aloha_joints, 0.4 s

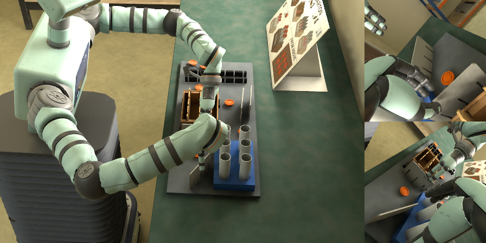R joints 75 77 -37 82 161 -115 -23, 521 -315 173, 0 0 -100, 0 100 0, 81, tips 13 -10 103, 18 89 104, 3 90 105. L joints 94 29 -60 80 118 -72 -4, 522 -105 94, 0 -7 -100, 0 100 -7, 16, tips 12 -25 104, 20 -54 105, 5 -54 106. Torso joints 172. Base. Camera 545 -1227 1146, -6 73 -68, 100 7 -2
[1.633, 0.502, -1.056, 1.392, 2.059, -1.263, -0.069, 0.20, 0.012, -0.025, 0.104, 0.020, -0.054, 0.105, 0.005, -0.054, 0.106, 1.301, 1.349, -0.650, 1.433, 2.804, -2.003, -0.402, 1.00, 0.013, -0.010, 0.103, 0.018, 0.089, 0.104, 0.003, 0.090, 0.105, 0.172, 0.000, 0.000, 0.000]

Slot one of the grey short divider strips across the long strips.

[1.600, 0.494, -1.064, 1.398, 2.024, -1.238, -0.083, 0.21, 0.012, -0.025, 0.104, 0.020, -0.054, 0.106, 0.005, -0.055, 0.106, 1.301, 1.350, -0.650, 1.434, 2.804, -2.003, -0.402, 1.00, 0.013, -0.010, 0.103, 0.018, 0.089, 0.104, 0.003, 0.090, 0.105, 0.172, 0.000, 0.000, 0.000]
